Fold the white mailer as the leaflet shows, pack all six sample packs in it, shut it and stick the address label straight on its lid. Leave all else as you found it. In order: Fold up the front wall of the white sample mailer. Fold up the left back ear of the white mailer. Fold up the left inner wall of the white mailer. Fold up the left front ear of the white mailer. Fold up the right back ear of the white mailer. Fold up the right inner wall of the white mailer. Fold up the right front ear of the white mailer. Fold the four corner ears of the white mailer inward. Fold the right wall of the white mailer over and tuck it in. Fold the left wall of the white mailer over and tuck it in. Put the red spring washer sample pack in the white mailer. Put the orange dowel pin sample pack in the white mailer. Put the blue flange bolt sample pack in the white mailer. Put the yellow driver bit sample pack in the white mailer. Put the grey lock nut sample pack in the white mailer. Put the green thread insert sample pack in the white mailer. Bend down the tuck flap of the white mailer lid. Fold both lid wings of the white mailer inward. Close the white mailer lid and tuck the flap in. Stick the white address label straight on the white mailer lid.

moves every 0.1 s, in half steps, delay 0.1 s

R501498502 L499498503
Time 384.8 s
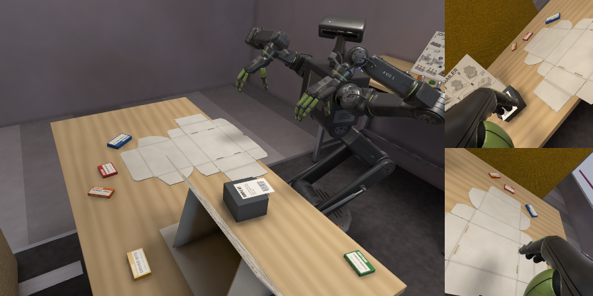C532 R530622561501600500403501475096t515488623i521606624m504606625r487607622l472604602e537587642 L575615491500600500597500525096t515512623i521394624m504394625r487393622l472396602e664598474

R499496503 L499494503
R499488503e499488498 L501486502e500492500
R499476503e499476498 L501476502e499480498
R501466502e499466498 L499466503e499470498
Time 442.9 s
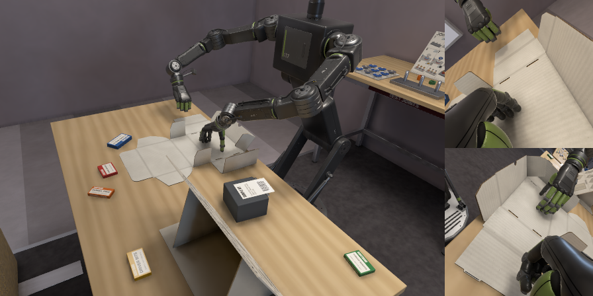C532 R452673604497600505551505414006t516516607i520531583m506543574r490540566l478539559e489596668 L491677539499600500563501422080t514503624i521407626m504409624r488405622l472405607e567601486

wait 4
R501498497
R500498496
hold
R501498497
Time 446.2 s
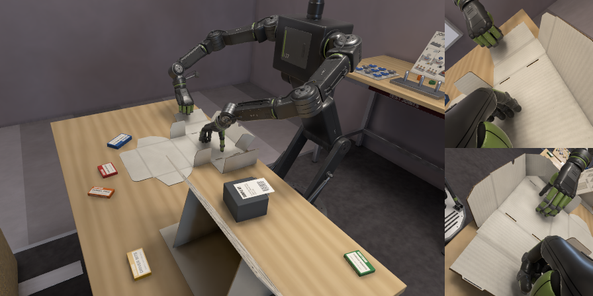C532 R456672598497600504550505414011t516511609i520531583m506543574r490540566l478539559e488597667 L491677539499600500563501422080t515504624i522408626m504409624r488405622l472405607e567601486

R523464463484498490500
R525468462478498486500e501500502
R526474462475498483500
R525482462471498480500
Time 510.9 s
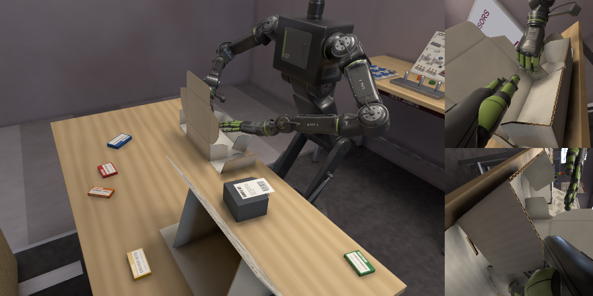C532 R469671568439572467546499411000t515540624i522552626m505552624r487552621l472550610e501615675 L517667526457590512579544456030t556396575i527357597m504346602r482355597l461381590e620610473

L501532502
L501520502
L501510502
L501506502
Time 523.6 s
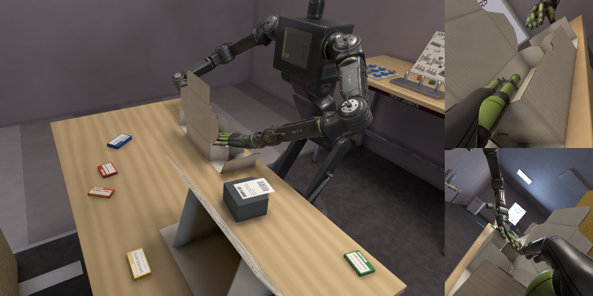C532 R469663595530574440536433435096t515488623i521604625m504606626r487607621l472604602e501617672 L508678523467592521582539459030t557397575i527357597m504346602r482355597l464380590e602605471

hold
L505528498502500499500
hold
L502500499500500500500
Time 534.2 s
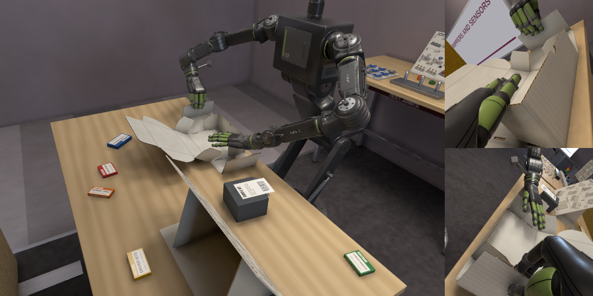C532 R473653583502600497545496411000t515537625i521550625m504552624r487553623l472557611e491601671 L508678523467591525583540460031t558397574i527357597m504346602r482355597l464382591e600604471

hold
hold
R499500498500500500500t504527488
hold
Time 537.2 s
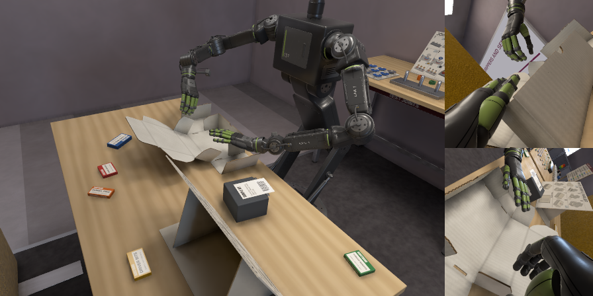C532 R459651564470594485544500410034t515522624i521571625m504571625r487572622l473574609e488604660 L504675522440578519571562466030t556396575i527357597m504346602r482355597l464382591e615623481

R499500498t500503500i500497500m500497500r500496500l500496500
R497514493t500504500i500496500m500496500r500495500l500494500
R494532487t500504500r500495500
R492544486t500504500i500496500m500496500r500496500l500496500e501512482
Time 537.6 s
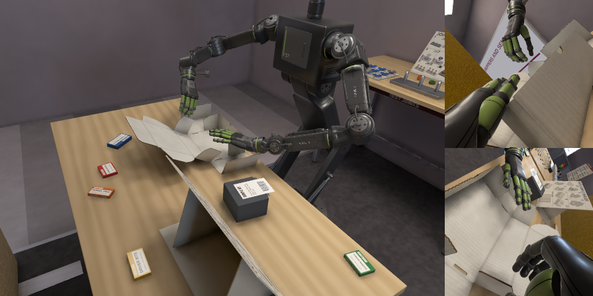C532 R458655562470594485544500410027t515526624i521568625m504568625r487567622l473569609e488605659 L504675522440578519571562466030t556396575i527357597m504346602r482355597l464382591e615623481

R488544488t500501500i500499500m500499500
R487540491t501507499i500497500m500499500
R489536494t500501500i500499500m500499500
R493522494t500507498i500496499m500498500
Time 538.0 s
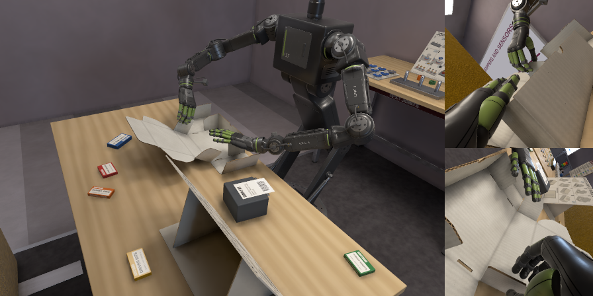C532 R456664561470594485545500410020t516531624i521565625m504566625r487565622l473567609e489608655 L504675522440578519571562466030t556396575i527357597m504346602r482355597l464382591e615623481

Rt499499500i500499500
R500500500t500505499i500498500
Rt501512497i500494499m500498499
Rt500497501i500501500m500500501
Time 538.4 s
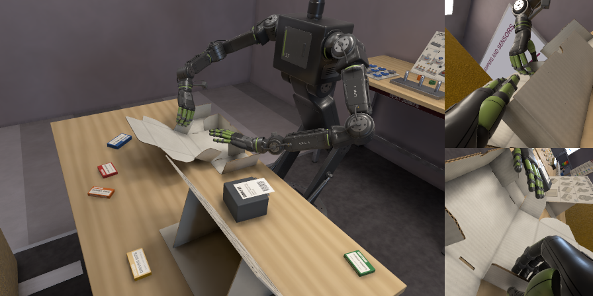C532 R456665561470594485544500410012t515536622i521562625m504564625r487565622l473567609e489609655 L504675522440578519571562466030t556396575i527357597m504346602r482355597l464382591e615623481

Ri500503501m500500501
hold
Rt500502501i500497501m500495500r500495500l500495500
Ri500495500
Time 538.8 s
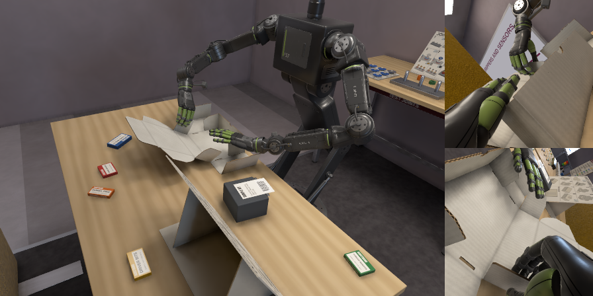C532 R456665561470594485544500410018t515531624i521564626m504563626r487564622l473566609e489609655 L504675522440578519571562466030t556396575i527357597m504346602r482355597l464382591e615623481

Ri500493500m500494500r500495500l500496500
Rt500505500i500493500m500495500r500495500l500496500
Rt500505500i500494500m500495500r500495500l500496500
Rt500505500i500493500m500494500r500495500l500496500
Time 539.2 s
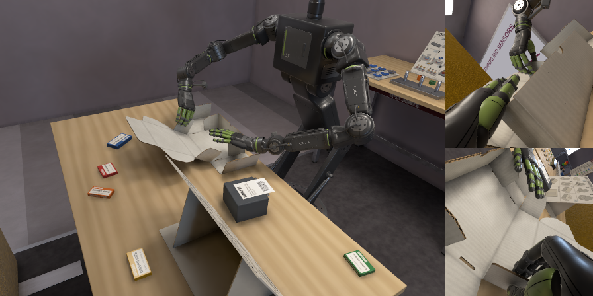C532 R456665561470594485544500410004t515537625i521555626m504556626r487557622l473560609e489609655 L504675522440578519571562466030t556396575i527357597m504346602r482355597l464382591e615623481

Rt500505500m500495500r500495500l500496500
Rt500505498i500496498m500499499r500492500l500491500
Rt501515494i499493496m500498497r500494500
Rt503524490i499489495m500495497r501496498l500495500
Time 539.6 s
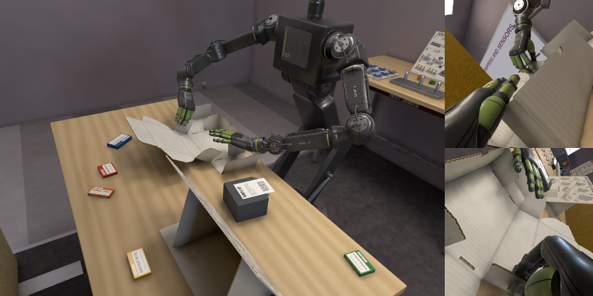C532 R456665561470594485545500410000t515538625i521551625m504553625r486552623l472551609e489609655 L504675522440578519571562466030t556396575i527357597m504346602r482355597l464382591e615623481

Rt503526488r502494497
Rt503525489i499489496m500495498
Ri499488495r501494497
R505498502499502503500
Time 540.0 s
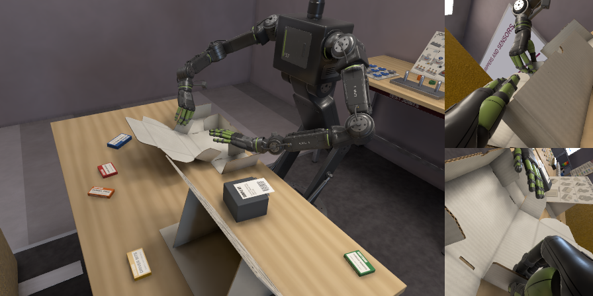C532 R456665560470594485545500411000t515539624i521551625m504553625r487553623l472550609e489609655 L504675522440578519571562466030t556396575i527357597m504346602r482355597l464382591e615623481

R513498505498502505500
R508498503499500503500
R497500497501500497500
R503502501497500503500
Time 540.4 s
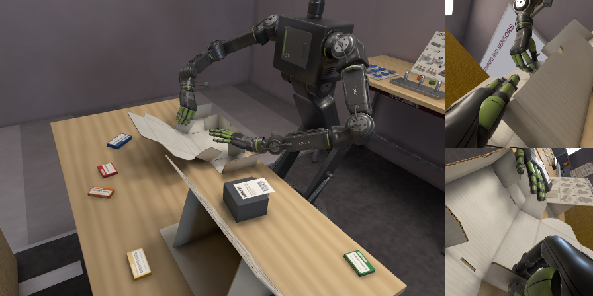C532 R456665561468593484545500411000t515539624i522551625m504553625r487552622l472550609e489609656 L504675522440578519571562466030t556396575i527357597m504346602r482355597l464382591e615623481

R523500512492500517500
R538502520487502526500
R543508522487502526500
R541514518488500521500
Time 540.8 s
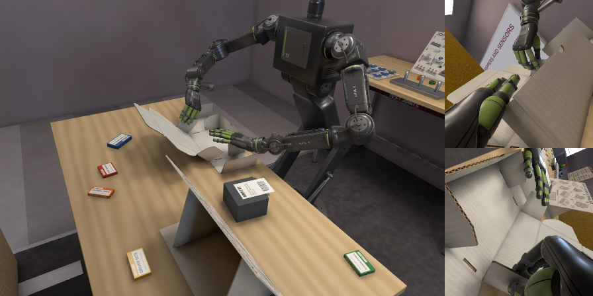C532 R461664564453585477544501410000t515539624i522551625m504552624r487552622l472550609e493610666 L504675522440578519571562466030t556396575i527357597m504346602r482355597l464382591e615623481

R539520517489500518500
R533524516492500517500
R531528515495500513500
R526530513495500509500
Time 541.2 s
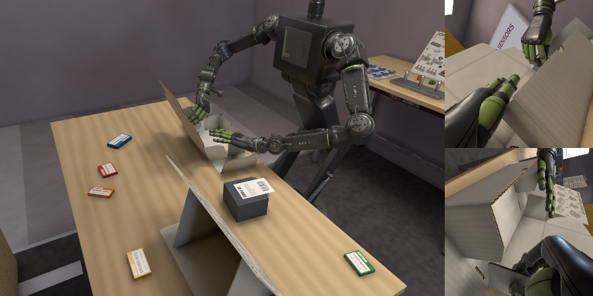C532 R468667567442576471544500410000t514540624i522552626m504552624r487552622l472550609e499613673 L504675522440578519571562466030t555396575i527357597m504346602r482355597l464382591e615623481

R518530511496500506500
R512530508499500503500t506523490i497486494r501496498
R507528506
R504522505
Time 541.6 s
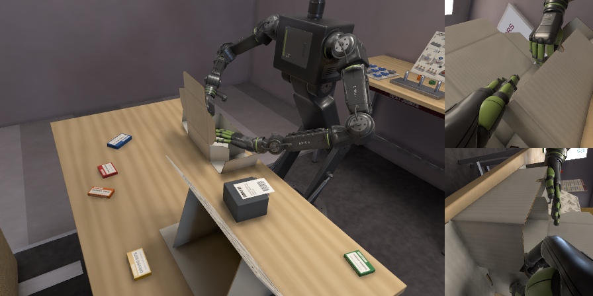C532 R471671568439572469545500411000t513540624i520553626m504553625r487551621l472550609e503616675 L504675522440578519571562466029t555396575i527357597m504346602r482355597l464382591e615623481

hold
hold
R496514502 Ll497496496
hold
Ll497496495
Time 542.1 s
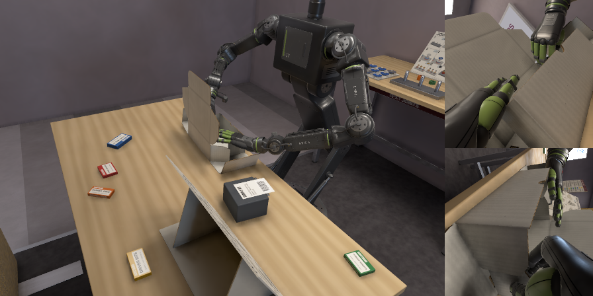C532 R472671568439572469545499411000t513541624i519553626m503553625r487552621l472550609e503616675 L504675522440578519571562466029t555396575i527357597m504346602r482355597l462380589e615623481

Ll498496495
Ll499496495
Ll499496495
Rt508522490m501496498r501497499 Ll500498497
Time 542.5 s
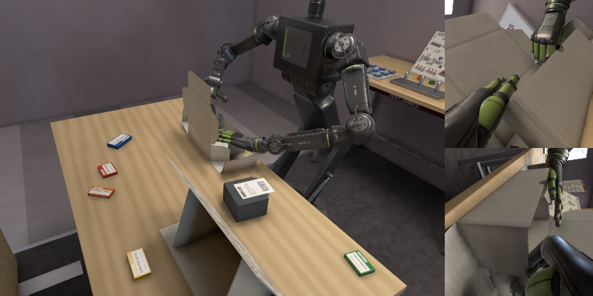C532 R472671568439572469545499411000t513541624i519553626m503553625r487552621l472550609e503616675 L504675522440578519571562466029t555396575i527357597m504346602r482355597l460376584e615623481

Ll500499499
Ll500501501
Ll500502502
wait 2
L506530495499490498500
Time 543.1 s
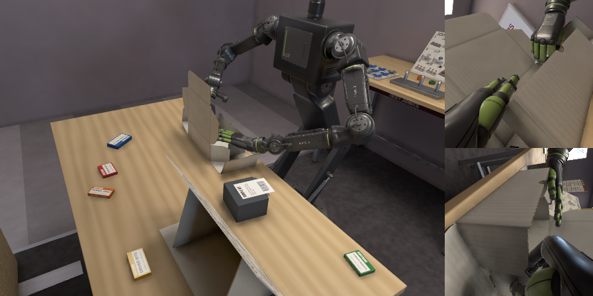C532 R472671568439572469545499411000t514541623i519553626m504553625r488552622l472550609e503616675 L504675522440578519571562466029t555396575i527357597m504346602r482355597l460377585e615623481

L510534493503482492500
L512536497507484486500
L513536499510492482500
L512536501510498484500
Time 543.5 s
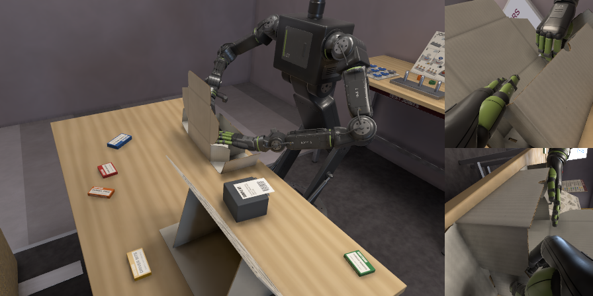C532 R472671568439572469545499411000t514541623i519553626m504553625r488552622l472550609e503616675 L506676522448583519580555478030t555396575i527357597m504346602r482355597l460377585e618626484

Rt509522491i501484493m500496499r500496498 L510534502507498486500
L509534500504498489500
L508532499503500492500l500503503
L508532499502500495500l499506507
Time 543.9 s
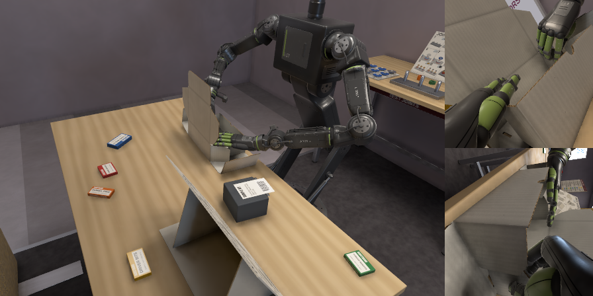C532 R471670568438572469545499411000t516540624i526552626m504552625r487551621l472550609e503616675 L507677523454586523584550481030t556396575i527357597m504346602r482355597l461374581e617624482

Ll497507508
Ri493484493r501498499 Ll495507508
R500518504504500498500 Ll493508508
hold
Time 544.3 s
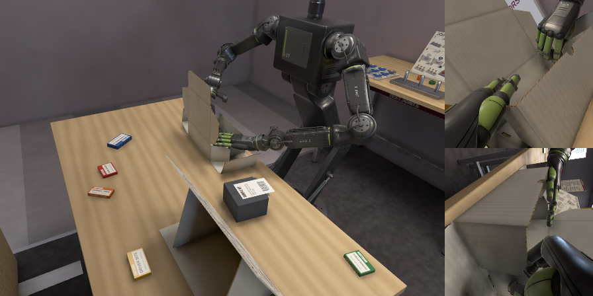C532 R471671568438572469545499411000t515541624i521553626m504553625r487552621l472550609e503616675 L507677523454586523584550481030t556396575i527357597m504346602r482355597l459378586e617624482

R499514503 Ll501499499
Ll505494493
Ll508492491
L503526497493500510500l507493490
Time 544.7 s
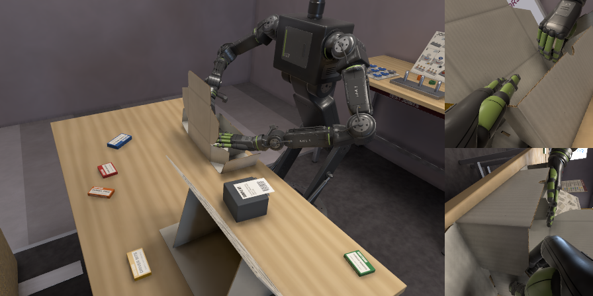C532 R471671568439572469545499411000t515541624i520553626m504553625r488552621l472550609e503616675 L507677523456586524585549481030t557397575i527357597m504346602r482355597l461377584e616623482

L499522494487500519500l500499499
L501520493486498522500l496503504
Ll495505506
Ll497503504
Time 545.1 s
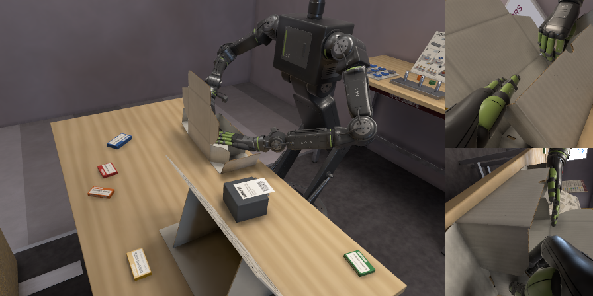C532 R471671568439572469545499411000t515541624i520553626m504553625r488552621l472550609e503616676 L506676522446582519579557479030t556396575i527357597m504346602r482355597l462376583e620627486

R499500498500500500500 L499500498500500500500
hold
hold
hold
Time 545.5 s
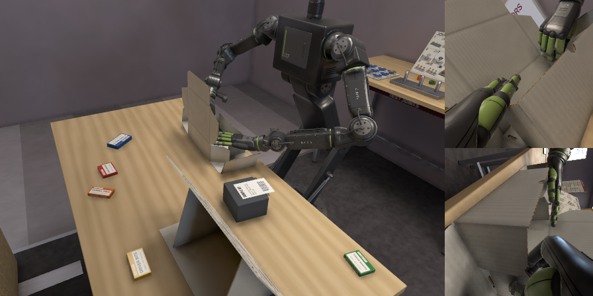C532 R471671568439572468545499411000t515541624i520554626m504553626r488552621l472550609e503616676 L506676521447583519580556479031t557397575i527357597m504346602r482355597l460377585e620627485

hold
hold
hold
L500520504495498504500
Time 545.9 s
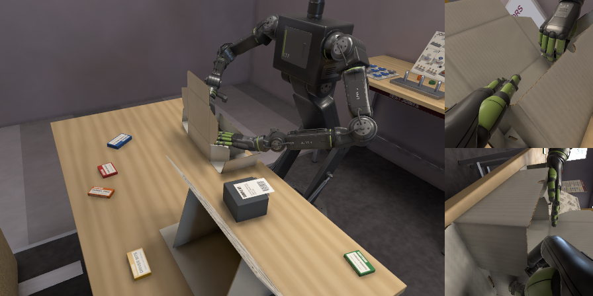C532 R471671568439572468545499411000t515541624i520553626m504553626r488552621l472550609e503616676 L506676521446582519580557479031t557397575i527357597m504346602r482355597l460377585e620627485

L498534505492496510500
L503534503492492506500
L511536495493486499500
L513536490497484497500
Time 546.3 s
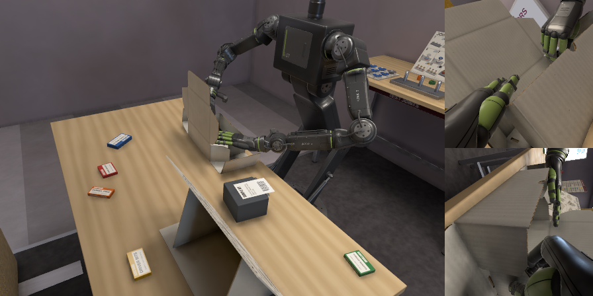C532 R471671568439572468545499411000t515541624i520553626m504553626r488552621l472550609e503616675 L505676521442580514578560483029t555396575i527357597m504346602r482355597l460377585e623633491

L514536487497484497500
L513536490
Rt508521491m501495497
hold
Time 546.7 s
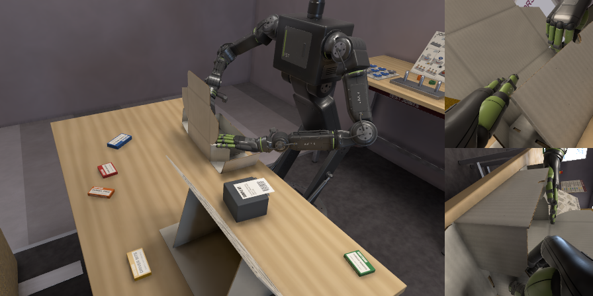C532 R471671568439572468545499411000t515541624i520553626m504553625r488552621l472550609e503616675 L507677519442581511580559489028t555395573i527357597m504346602r482355597l460377585e626637497

L504524498496498500500
hold
hold
hold
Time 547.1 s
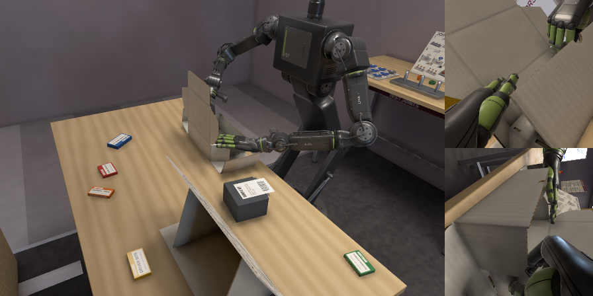C532 R471671568439572468545499411000t515541624i520553626m505553625r488552621l472550609e503616675 L506677519442581510580559489028t555395572i527357597m504346602r482355597l460377585e626637497

Ll502504504
Ll504506507
Ll504504505
Ll503504504
Ll502505505
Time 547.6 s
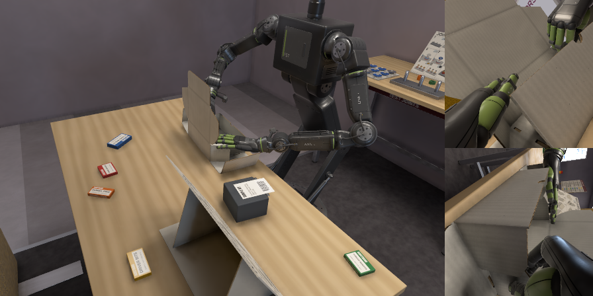C532 R471671568439572468545499411000t515541624i520553626m505553625r488552621l472550609e503616675 L506677519442581510580559489028t555395572i527357597m504346602r482355597l465382592e626637498

Ll501506505
Ll501505504
Ll501507505
hold
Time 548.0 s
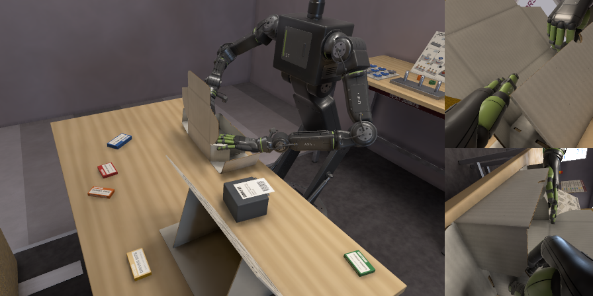C532 R471671568439572468545499411000t515541624i520553626m505553625r488552621l472550609e503616675 L506677519442581510580559489028t555395572i527357597m504346602r482355597l466390598e626637498

Ll501505504
hold
Ll500501501
L504522500496502500500
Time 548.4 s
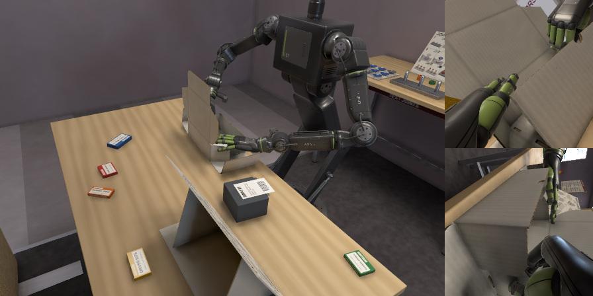C532 R471671568439572468545499411000t515541624i520553626m505553625r488552621l472550609e503616675 L506677519442581510580559489028t555395572i527357597m504346602r482355597l467394601e626637498

L505522502496510500500
L505522506496518500500
L505522506496524500500
L507522506496528500500
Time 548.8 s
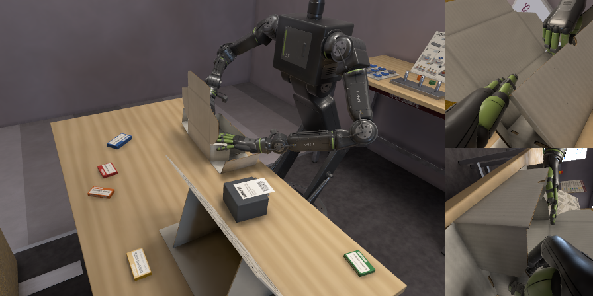C532 R471671568439572468545499411000t516541624i520553626m505553625r488552621l472550609e503616676 L506678521443580517578559480028t553394572i527357597m504346602r482355597l466394601e621629488

L508520503496528500500
Rt507520491i499482492r500499499 L500502504497528503500l501499499
L503502503496526502500l502498499
L507502501498520501500
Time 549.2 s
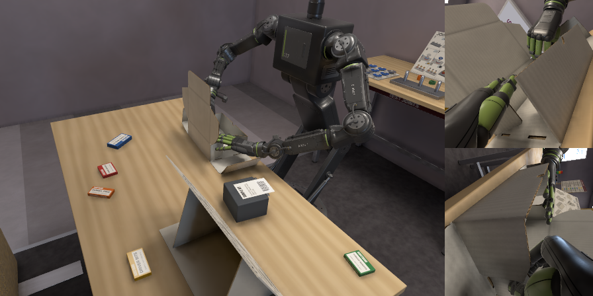C532 R471670568439572468545499411000t518540624i526552626m505552625r488551621l472550609e503616676 L507680522447581526573559465028t553394573i527357597m504346602r482355597l467395602e610617477

Ri493484493m500497499 L509504500497512499500l501495496
L506506499497506499500l500495496
L506506499498504501500l499495496
Ri503483492r500499500 Ll497495497
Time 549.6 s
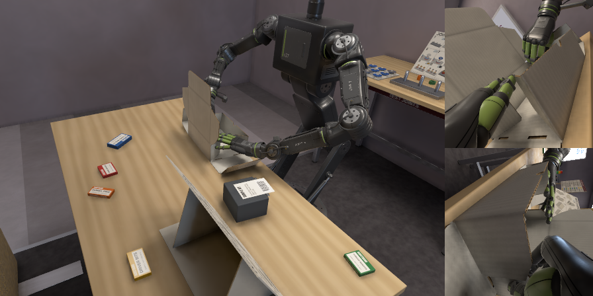C532 R471671568439572468545499411000t517541624i516553626m505553625r488552621l472550609e503616676 L507680522449581529571559461027t552394573i527357597m504346602r482355597l468393600e607614476

hold
hold
hold
Rt504520492i501482492m500496498 L505504498
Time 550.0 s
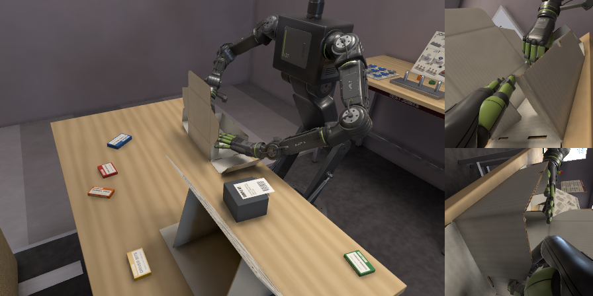C532 R471670568438572468545499411000t517541624i518553626m505553625r487552621l472550609e503616676 L507680522449581529571559461027t551394573i527357597m504346602r482355597l466389598e607614475

R502506504 L507492497
R503508503 L509478496
Ri498483492 L506464495
L506452499l500501501
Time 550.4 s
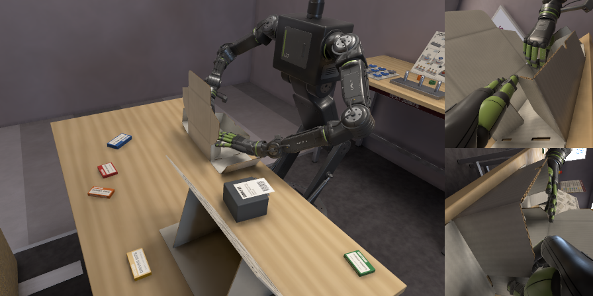C532 R471670568438572468545499411000t517540624i520553626m504552625r487552621l472550609e503616676 L508676521449581529571558461030t556397575i527357597m504346602r482355597l465389597e609611474

L525440515497498499500l500502502
Rt504520492i503482492 L544438528497496497500
L534462522
L512486508
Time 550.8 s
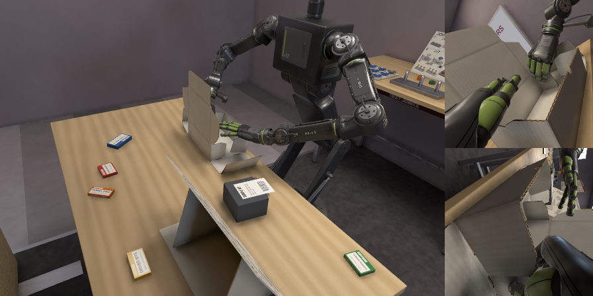C532 R471670568438572468545499411000t517541624i520553626m504553625r487552621l472550609e503616676 L514665525450582526572557461031t557397575i527357597m504346602r482355597l466391599e618608472

Ri499483492
R500498500500500500500
L501498502
R501500502
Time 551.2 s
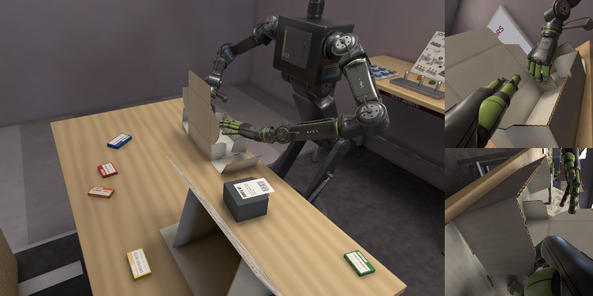C532 R471670568438572468545499411000t518540624i522553626m504553625r487552621l472550609e503616676 L514665525450582527572557461031t557397575i527357597m504346602r482355597l465391599e618608472

Rt501520491
hold
hold
hold
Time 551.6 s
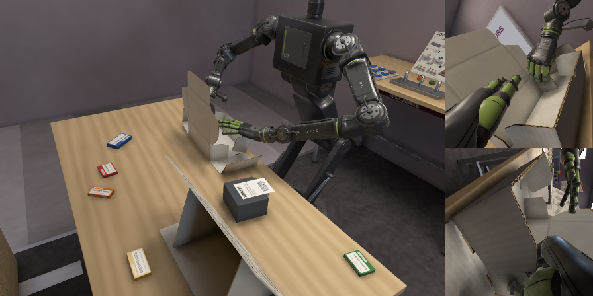C532 R471670568438572468545499411000t518541624i522553626m504553625r487552621l472550609e503616676 L514665525450582527572557461031t557397575i527357597m504346602r482355597l465391599e618608472

Rt500520492
hold
R503504503 L509488505499498498500
R505508502502500499500 L520476511
R505510502 L519476509500498500500
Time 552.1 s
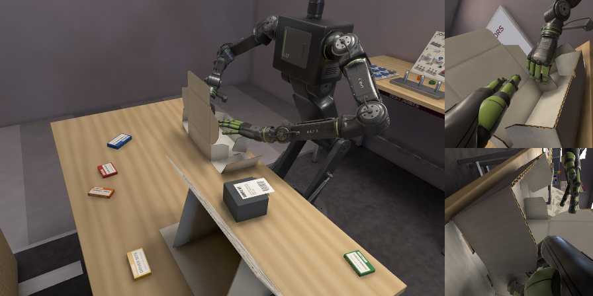C532 R471670568438572468545499411000t517540624i522553626m504552625r487552621l472550609e503616676 L515663525450583526573556461031t557397575i527357597m504346602r482355597l465391599e621608472

L509488505500498500500
hold
R503508503
hold
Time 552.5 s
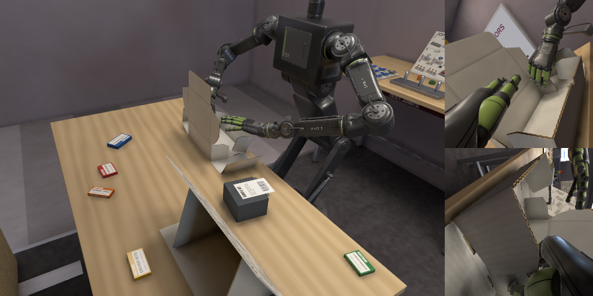C532 R471670568438572468545499411000t517540624i522553626m504552625r487552621l472550609e503616676 L517661526450583525574556462031t557397575i527357597m504346602r482355597l465391599e622608473

hold
Lt499499499l495488488
hold
Rt500520492 Ll496491491
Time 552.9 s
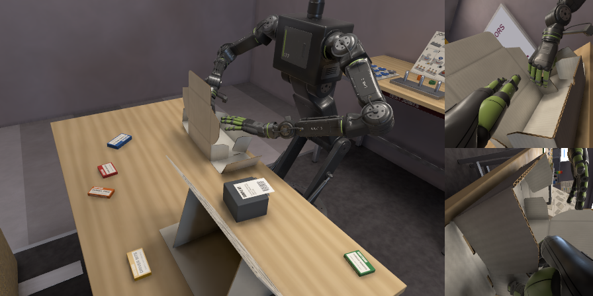C532 R471670568438572468545499411000t517540624i522553626m504552625r487552621l472550609e503616676 L517661526450583525574556462030t556396574i527357597m504346602r482355597l462382590e622608473

Ll498495495
hold
hold
Ll500499498
hold
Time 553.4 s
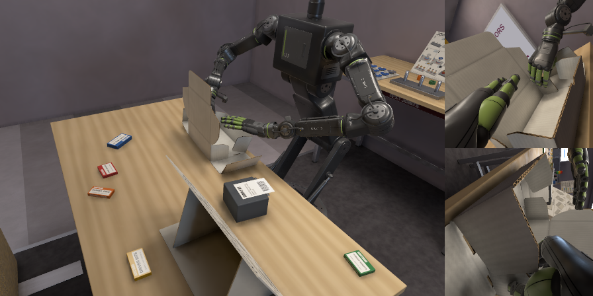C532 R471670568438572468545499411000t517540624i522553626m504552625r487552621l472550609e503616676 L517661526450583525574556462030t556396574i527357597m504346602r482355597l460377585e622608473

hold
L497504499l500499499
L484524494501502502500
Rt499520491 L477542488499504503500l500498498
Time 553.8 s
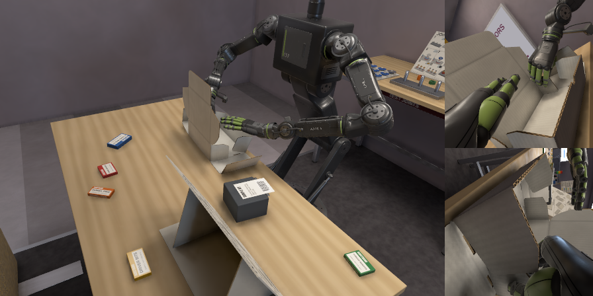C532 R471670568438572468545499411000t517540624i522553626m504552625r487552621l472550609e503616676 L516664526450583526573556462030t556396574i527357597m504346602r482355597l460377586e620609473

L483544492l500498498
L495538498
L503528501
L503516501
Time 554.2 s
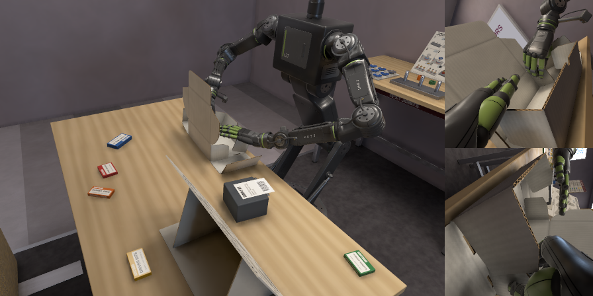C532 R471670568438572468545499411000t516540624i522553626m504552625r487552621l472550609e503616676 L514672525450582526572557460030t556396574i527357597m504346602r482355597l460376584e616612474

L502512499l500501500
L500508500
Lt499500500l500501501
L502504499
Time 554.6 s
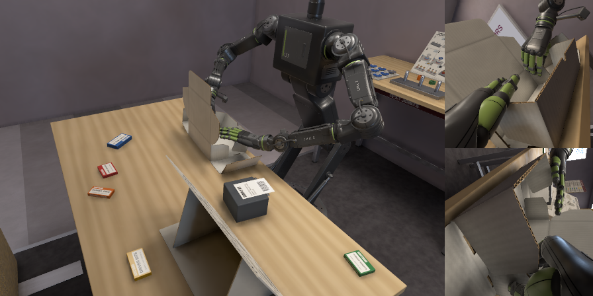C532 R471670568438572468545499411000t516540624i522553626m504552625r487552621l472550609e503616676 L513674525450582526572557461029t555396574i527357597m504346602r482355597l460377584e616613474

hold
hold
L500504500t500500501
L493506494
Rt499519492 L484508490t501500501
